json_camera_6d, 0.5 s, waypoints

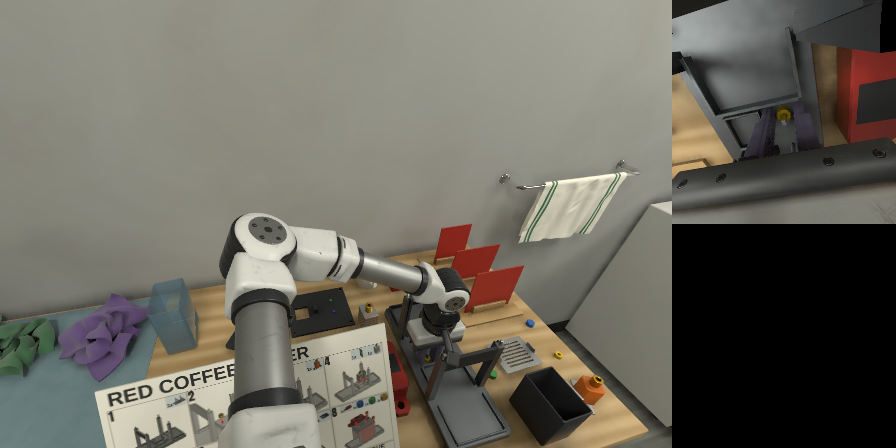R 211 308 693, 0 82 57, -97 13 -19, 23. Base. Camera 680, 0 -82 -57
{"arm": {"position": [0.211, 0.308, 0.693], "rotation": [0.230, 0.555, -0.800, -0.973, 0.132, -0.188], "gripper": 0.023}, "base": [0.000, 0.000, 0.000]}

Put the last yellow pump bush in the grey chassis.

{"arm": {"position": [0.257, 0.248, 0.655], "rotation": [0.388, 0.481, -0.787, -0.921, 0.227, -0.315], "gripper": 0.023}, "base": [0.000, 0.000, 0.000]}
